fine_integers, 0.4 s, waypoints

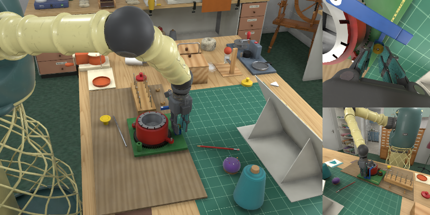R 688 -342 73, 0 0 -100, 100 3 0, 25. Base. Camera 218 -1276 919, 31 75 -58, 92 -38 0
68752,-34203,7317,21863,22510,8,2455,0,0,0

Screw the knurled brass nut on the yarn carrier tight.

68240,-34027,7251,25360,18653,-68,2130,0,2,2
